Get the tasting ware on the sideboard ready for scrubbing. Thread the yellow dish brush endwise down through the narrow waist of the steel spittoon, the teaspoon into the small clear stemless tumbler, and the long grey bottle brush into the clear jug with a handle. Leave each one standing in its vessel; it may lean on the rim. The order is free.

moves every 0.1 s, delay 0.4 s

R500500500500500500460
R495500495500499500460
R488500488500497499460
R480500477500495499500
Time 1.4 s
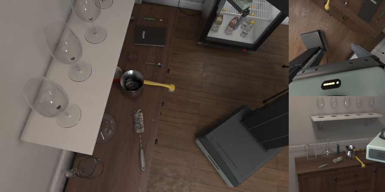C569 R601706428500600500443500582110e617639409

R473500468500493499460
R469500462500492498485
R467500460500492498500
R467500460500492499500
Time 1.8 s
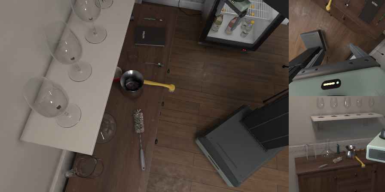C569 R596706423501600500440501580070e612639405

R469500459500492499500
R471500458500492499500
R471500458500492499500
R474500461500492500500
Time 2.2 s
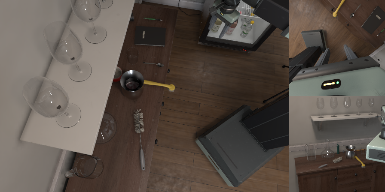C569 R583706408504600501432502573055e602639394

R484500477500495500500
R495500493
hold
hold
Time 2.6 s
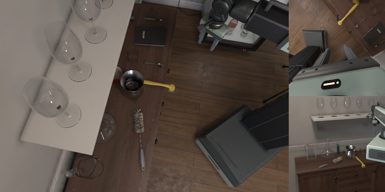C569 R569706388506600503422503563055e588639374

hold
R491500487500498500500
R481500472501495500500
R475500463501493499500
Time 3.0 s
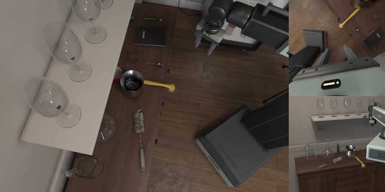C569 R568706386506600503421503562055e586639372

R473500459501492499500
R471500458501491500500
R471500457500491500500
R471500456500492500500
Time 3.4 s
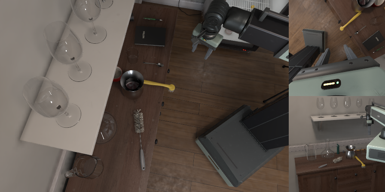C569 R563706378506600504418502558055e583639367

R471500455501492500500
R473500456501492500500
R474500456501492500500
R474500456501491500500
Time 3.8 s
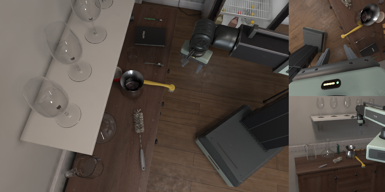C569 R550706359506600506412503547055e572639350

R474500456500491500500
R473500455500492500500
R473500454501492500500
R473500454501491500500
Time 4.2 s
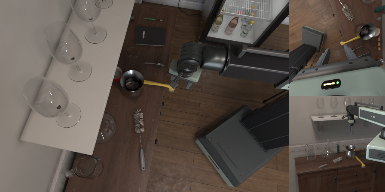C569 R538706340506599510407502535055e560639332

R474500454501491501500
R476500455501492501500
R477500455500492501500
R476500455500491501500
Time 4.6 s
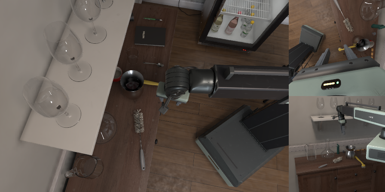C569 R525706317505599513402502521055e546639309

R476500454501491501500
R481500464501493501500
R491500483
hold
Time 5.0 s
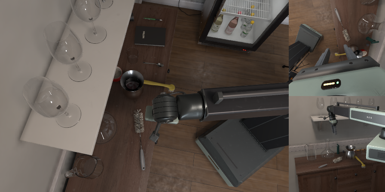C569 R515705299503599514401501510055e540639295

hold
hold
hold
R490500486500497500500
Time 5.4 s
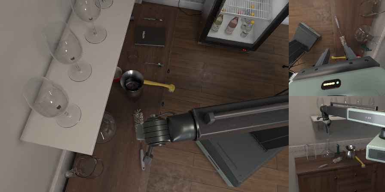C569 R509705287501599516400501502055e533639281

R480499472500495499500
R478500464501494500500
R481500465501493501500
R486499471501494501500
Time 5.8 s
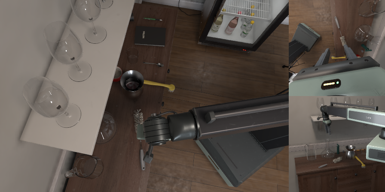C569 R508705285500599515400500500055e532639279

R491499479500496500500
R495500488500498500500
hold
hold
